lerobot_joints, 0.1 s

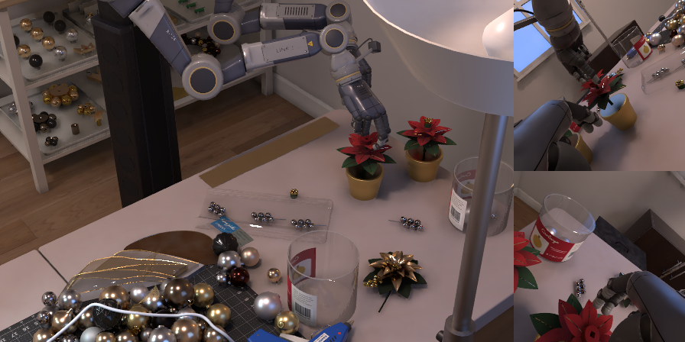R joints -24 44 -27 57 -17 -79 64, 585 58 162, 4 -1 -100, 96 -28 4, 57, tips 14 7 124, 24 79 125, 7 78 125, -10 43 56, -22 42 50. L joints 13 -4 15 97 58 -74 -76, 436 204 124, 28 -25 -93, -69 61 -38, 88, tips 15 5 124, 24 -98 126, 6 -98 126, -10 -40 66, -22 -39 59. Torso joints 655. Base. Camera 1375 -1289 1234, -51 61 -60, 78 62 -3
{"right_j1.pos": -23.8, "right_j2.pos": 44.0, "right_j3.pos": -26.7, "right_j4.pos": 57.3, "right_j5.pos": -16.8, "right_j6.pos": -79.4, "right_j7.pos": 63.8, "right_grip.pos": 59, "right_thumb_x.pos": 14.0, "right_thumb_y.pos": 7.0, "right_thumb_z.pos": 124.2, "right_index_x.pos": 23.6, "right_index_y.pos": 78.6, "right_index_z.pos": 124.9, "right_middle_x.pos": 6.8, "right_middle_y.pos": 78.5, "right_middle_z.pos": 124.9, "right_ring_x.pos": -9.7, "right_ring_y.pos": 42.9, "right_ring_z.pos": 56.0, "right_little_x.pos": -21.7, "right_little_y.pos": 42.1, "right_little_z.pos": 50.4, "left_j1.pos": 12.6, "left_j2.pos": -3.6, "left_j3.pos": 15.3, "left_j4.pos": 96.8, "left_j5.pos": 57.7, "left_j6.pos": -74.3, "left_j7.pos": -76.3, "left_grip.pos": 92, "left_thumb_x.pos": 14.5, "left_thumb_y.pos": 5.3, "left_thumb_z.pos": 124.3, "left_index_x.pos": 24.0, "left_index_y.pos": -98.0, "left_index_z.pos": 125.9, "left_middle_x.pos": 6.2, "left_middle_y.pos": -98.2, "left_middle_z.pos": 125.6, "left_ring_x.pos": -9.9, "left_ring_y.pos": -39.9, "left_ring_z.pos": 65.7, "left_little_x.pos": -21.7, "left_little_y.pos": -38.9, "left_little_z.pos": 59.2, "t1.pos": 654.6, "forward.pos": 0.0, "left.pos": 0.0, "turn_left.pos": 0.0}

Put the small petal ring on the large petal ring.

{"right_j1.pos": -23.9, "right_j2.pos": 43.9, "right_j3.pos": -26.7, "right_j4.pos": 57.1, "right_j5.pos": -16.9, "right_j6.pos": -79.1, "right_j7.pos": 63.9, "right_grip.pos": 43, "right_thumb_x.pos": 13.9, "right_thumb_y.pos": 15.7, "right_thumb_z.pos": 124.2, "right_index_x.pos": 23.4, "right_index_y.pos": 75.6, "right_index_z.pos": 125.0, "right_middle_x.pos": 6.4, "right_middle_y.pos": 73.6, "right_middle_z.pos": 124.3, "right_ring_x.pos": -9.9, "right_ring_y.pos": 43.2, "right_ring_z.pos": 56.0, "right_little_x.pos": -21.4, "right_little_y.pos": 42.1, "right_little_z.pos": 50.4, "left_j1.pos": 12.6, "left_j2.pos": -3.6, "left_j3.pos": 15.3, "left_j4.pos": 96.8, "left_j5.pos": 57.7, "left_j6.pos": -74.3, "left_j7.pos": -76.3, "left_grip.pos": 92, "left_thumb_x.pos": 14.6, "left_thumb_y.pos": 5.8, "left_thumb_z.pos": 124.3, "left_index_x.pos": 24.0, "left_index_y.pos": -98.1, "left_index_z.pos": 125.9, "left_middle_x.pos": 6.1, "left_middle_y.pos": -98.9, "left_middle_z.pos": 125.5, "left_ring_x.pos": -9.9, "left_ring_y.pos": -39.9, "left_ring_z.pos": 65.8, "left_little_x.pos": -21.6, "left_little_y.pos": -38.8, "left_little_z.pos": 59.2, "t1.pos": 654.6, "forward.pos": 0.0, "left.pos": 0.0, "turn_left.pos": 0.0}
